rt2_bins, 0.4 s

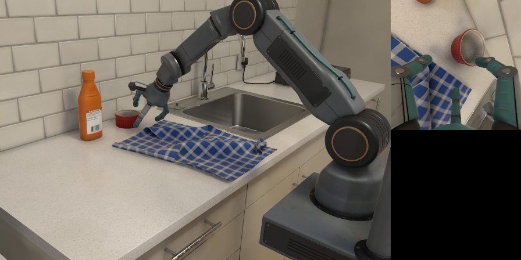R 779 -22 969, 58 -3 -81, 34 -90 27, 92, tips 0 -59 147, 43 25 146, -46 27 147. Camera -139 882 1412, 56 -74 -36, -78 -62 5

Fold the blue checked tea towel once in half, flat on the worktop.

0 118 153 127 126 132 139 120 128 133 128 126 127 128 131 127 128
